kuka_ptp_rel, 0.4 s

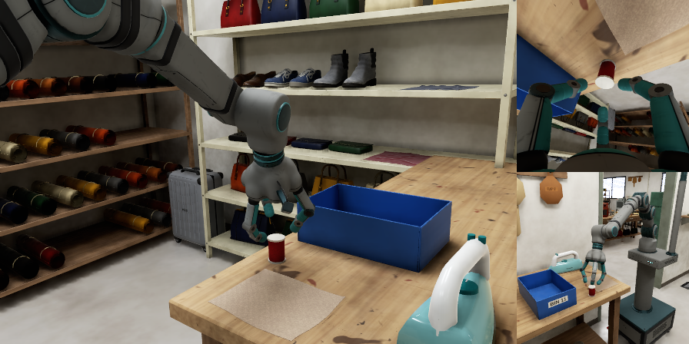R joints -16 30 18 69 11 39 -105, 753 180 89, 36 23 -90, -42 91 6, 64, tips 0 -42 179, 36 21 179, -36 21 179. Camera 36 -379 434, 74 62 -24, 63 -77 -4

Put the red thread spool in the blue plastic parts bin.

PTP_REL {A1 -0.13, A2 1.44, A3 2.21, A4 0.90, A5 0.95, A6 -5.82, A7 -2.12}
GRIP(64.8)
